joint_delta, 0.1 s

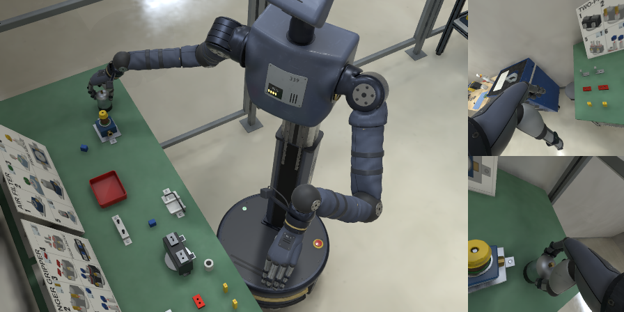R joints -32 24 60 84 26 -53 22, 130 -737 63, 1 0 -100, 28 -96 0, 43, tips 15 17 124, 24 75 125, 6 75 125, -10 43 56, -22 42 51. L joints 34 22 -19 114 20 -102 27, 554 199 305, 0 0 -100, -100 0 0, 96, tips 15 12 123, 21 -106 124, 4 -106 125, -13 -107 122, -28 -104 102. Torso joints 938. Base. Camera 1194 388 1658, -53 -27 -80, -48 88 2

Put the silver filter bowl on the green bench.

R504501497493498505499487t499500500i500499500m500499500r500500500l500500500 L501499499499499500500500 B500500500
